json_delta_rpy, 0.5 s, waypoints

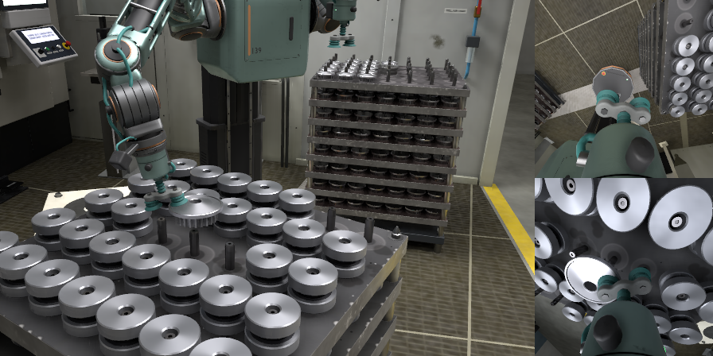R 579 -552 202, 13 17 -98, -58 -79 -22, 0. L 458 -34 438, 0 0 -100, 0 -100 0, 40. Camera 1340 -865 585, -76 53 -38, 57 82 2

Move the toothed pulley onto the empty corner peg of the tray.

{"right": {"position": {"x": 82.7, "y": 185.5, "z": 12.6}, "rotation": {"roll": -0.5, "pitch": 2.5, "yaw": 0.2}}, "left": {"position": {"x": -0.3, "y": 1.4, "z": 0.1}, "rotation": {"roll": -0.1, "pitch": 0.0, "yaw": 0.0}}}
